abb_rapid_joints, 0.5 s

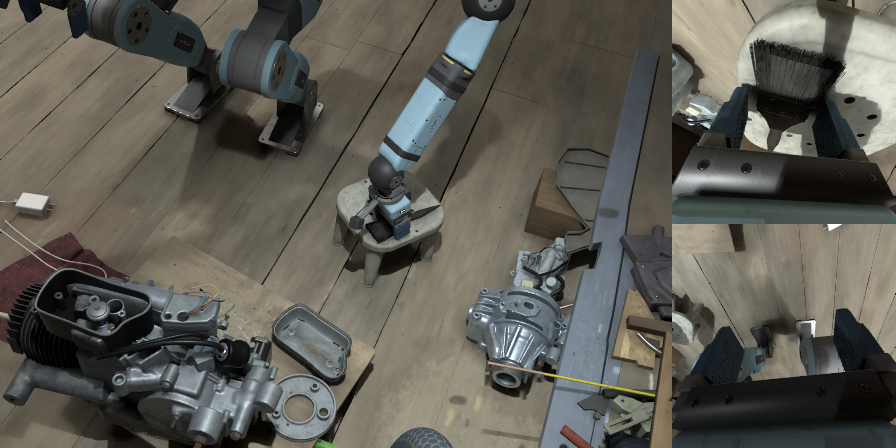R joints 67 32 -83 113 -110 93 -100, 479 -99 618, 0 0 -100, 0 -100 0, 94. L joints 12 58 -70 75 48 -47 -2, 293 572 189, -12 17 -98, -59 -81 -7, 68. Torso joints 5. Camera 1377 787 1451, -62 -20 -76, -39 92 7
T_ROB_R: MoveAbsJ [66.9,31.7,-82.9,113.2,-110.1,92.8,-100.2], vmax, fine, tool0;
T_ROB_R: g_MoveTo 94.0;
T_ROB_L: MoveAbsJ [12.2,57.9,-69.7,75.4,48.4,-47.1,-2.3], vmax, fine, tool0;
T_ROB_L: g_MoveTo 67.8;
Set_torso [5.3];

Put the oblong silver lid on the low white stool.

T_ROB_L: MoveAbsJ [13.1,61.3,-70.7,80.6,48.7,-48.5,-0.3], vmax, fine, tool0;
